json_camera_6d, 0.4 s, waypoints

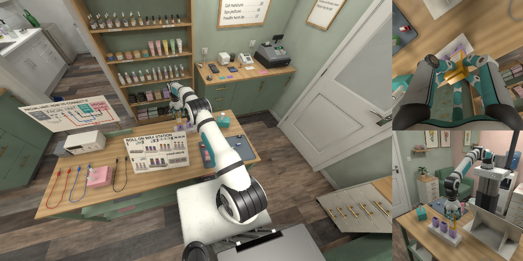R -147 -126 1058, 1 65 76, -29 -72 63, 24, tips 0 -20 143, 27 -8 147, 12 16 143, -11 16 143, -29 -9 146. Base. Head -14 53. Camera 1003, 0 -60 -80
{"arm": {"position": [-0.147, -0.126, 1.058], "rotation": [-0.958, 0.225, -0.176, -0.285, -0.723, 0.629], "gripper": 0.024, "thumb": [0.000, -0.020, 0.143], "index": [0.027, -0.008, 0.147], "middle": [0.012, 0.016, 0.143], "ring": [-0.011, 0.016, 0.143], "little": [-0.029, -0.009, 0.146]}, "base": [0.000, 0.000, 0.000], "head": [-0.249, 0.920]}

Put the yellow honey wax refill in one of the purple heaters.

{"arm": {"position": [-0.147, -0.120, 1.066], "rotation": [-0.958, 0.225, -0.176, -0.286, -0.723, 0.629], "gripper": 0.009, "thumb": [0.000, -0.018, 0.141], "index": [0.009, -0.004, 0.138], "middle": [0.009, 0.009, 0.140], "ring": [-0.009, 0.010, 0.139], "little": [-0.010, -0.005, 0.138]}, "base": [0.000, 0.000, 0.000], "head": [-0.250, 0.920]}
